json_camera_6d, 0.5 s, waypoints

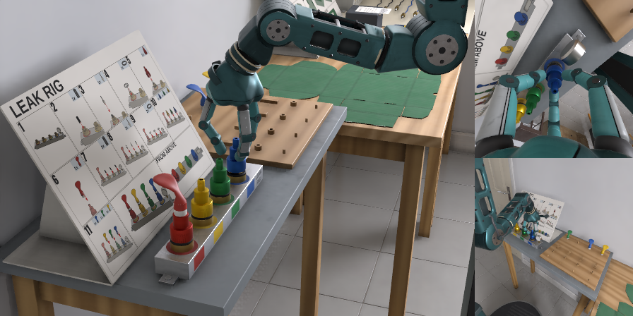R -4 -18 1255, 0 90 43, 98 8 -17, 31, tips 0 -24 153, 21 12 153, -21 12 152. Base. Camera 605, 0 -90 -43
{"arm": {"position": [-0.004, -0.018, 1.255], "rotation": [0.182, -0.424, 0.887, 0.983, 0.075, -0.166], "gripper": 0.031, "thumb": [0.000, -0.024, 0.153], "index": [0.021, 0.012, 0.153], "middle": [-0.021, 0.012, 0.152]}, "base": [0.000, 0.000, 0.000]}

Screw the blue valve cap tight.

{"arm": {"position": [-0.003, -0.018, 1.255], "rotation": [0.184, -0.424, 0.887, 0.983, 0.076, -0.168], "gripper": 0.005, "thumb": [0.000, -0.016, 0.152], "index": [0.014, 0.008, 0.153], "middle": [-0.015, 0.009, 0.152]}, "base": [0.000, 0.000, 0.000]}
